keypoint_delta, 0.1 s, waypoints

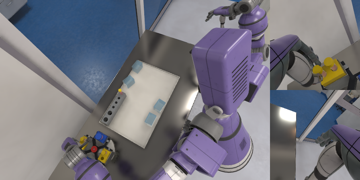R 410 747 748, 0 100 0, -56 0 83, 96, tips 15 -12 123, 21 106 124, 4 106 125, -12 107 122. L -396 838 66, -1 100 0, 88 1 -48, 14, tips 15 -29 124, 24 -60 126, 7 -57 125, -10 -43 56. Base. Camera 1030, -10 91 41, 99 11 0

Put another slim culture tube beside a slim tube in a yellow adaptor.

R500500500500500500500500500t500500500m500500500r500500500 L502475508510500499497501506t500504500i500496500m500497500r500500500 B500500500
